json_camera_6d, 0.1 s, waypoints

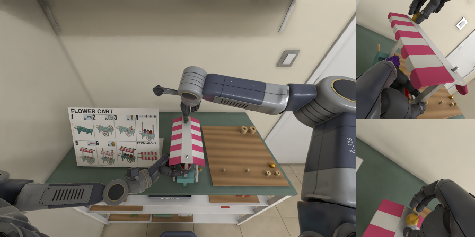R 35 -9 544, 0 75 66, 10 -66 75, 35, tips 15 22 125, 23 72 126, 6 72 126, -10 40 66, -21 39 59. L 26 188 472, 96 25 11, -8 66 -75, 0, tips 16 -34 124, 16 -55 126, 7 -45 63, -10 -43 56, -22 -42 51. Base. Head 0 41. Camera 608, 0 -75 -66
{"right": {"position": [0.035, -0.009, 0.544], "rotation": [-0.995, -0.064, 0.080, 0.102, -0.659, 0.745], "gripper": 0.035, "thumb": [0.015, 0.022, 0.125], "index": [0.023, 0.072, 0.126], "middle": [0.006, 0.072, 0.126], "ring": [-0.010, 0.040, 0.066], "little": [-0.021, 0.039, 0.059]}, "left": {"position": [0.026, 0.188, 0.472], "rotation": [0.259, -0.709, -0.656, -0.080, 0.661, -0.746], "gripper": 0.000, "thumb": [0.016, -0.034, 0.124], "index": [0.016, -0.055, 0.126], "middle": [0.007, -0.045, 0.063], "ring": [-0.010, -0.043, 0.056], "little": [-0.022, -0.042, 0.051]}, "base": [0.000, 0.000, 0.000], "head": [0.000, 0.721]}

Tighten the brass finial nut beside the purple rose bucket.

{"right": {"position": [0.035, -0.009, 0.543], "rotation": [-0.962, 0.178, -0.204, -0.271, -0.637, 0.722], "gripper": 0.036, "thumb": [0.016, 0.022, 0.125], "index": [0.023, 0.072, 0.126], "middle": [0.006, 0.073, 0.125], "ring": [-0.010, 0.040, 0.066], "little": [-0.021, 0.039, 0.059]}, "left": {"position": [0.027, 0.188, 0.471], "rotation": [0.260, -0.708, -0.657, -0.078, 0.662, -0.745], "gripper": 0.000, "thumb": [0.017, -0.051, 0.118], "index": [0.019, -0.037, 0.119], "middle": [0.007, -0.045, 0.062], "ring": [-0.010, -0.044, 0.055], "little": [-0.021, -0.041, 0.052]}, "base": [0.000, 0.000, 0.001], "head": [0.003, 0.725]}
